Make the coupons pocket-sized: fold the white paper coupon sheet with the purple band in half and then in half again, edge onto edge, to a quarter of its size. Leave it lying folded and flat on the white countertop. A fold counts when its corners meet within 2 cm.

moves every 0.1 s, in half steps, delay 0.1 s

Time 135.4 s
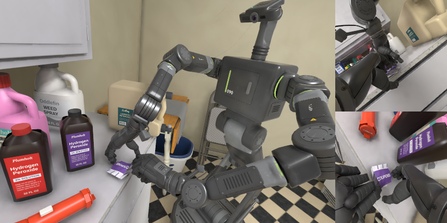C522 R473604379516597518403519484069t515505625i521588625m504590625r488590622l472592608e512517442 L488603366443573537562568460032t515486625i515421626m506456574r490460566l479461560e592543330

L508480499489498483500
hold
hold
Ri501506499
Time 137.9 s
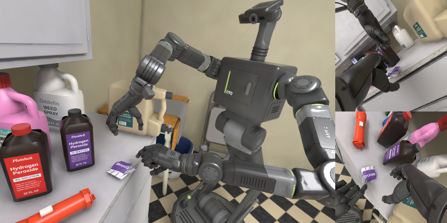C522 R473572383517597518403520484070t515504625i521589625m504590625r488590622l472592608e505504456 L492600371433572518570569481041t515492625i515415625m506456574r490460566l479461560e616578338

L515498522502468510500e538630623
L513498523503466512500e529618639
L511498517502472510500e520588621
hold
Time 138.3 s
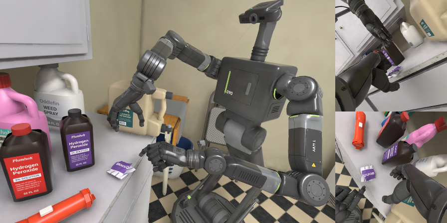C522 R474571384518597519404521484070t515504625i521589626m504590625r488590622l472592608e505504456 L495600374427568504568573496041t515492625i515415625m506456574r490460566l479461560e622600361

L502496506499494503500
L501498502500498500500
hold
R501496502
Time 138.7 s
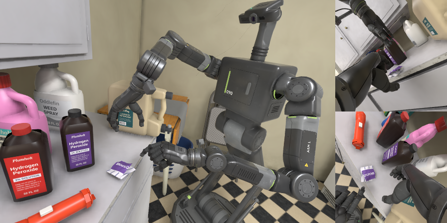C522 R474572384518597519404521484070t515504625i521589626m504590625r488590622l472592608e505504456 L495600374426568502567574498041t515492625i515415625m506456574r490460566l479461560e623602365

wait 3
L501496504
R501496504
hold
hold
